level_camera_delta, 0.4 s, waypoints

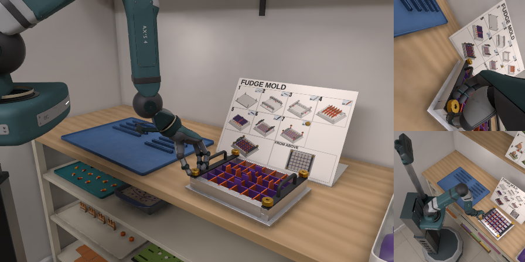R -6 392 806, 22 95 -24, 74 0 67, 29, tips 15 26 124, 24 69 125, 6 71 125. Base. Camera 1309, 0 33 95, 100 0 0

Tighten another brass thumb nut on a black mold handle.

R500503500500500500498t500502500i500496500m500495500
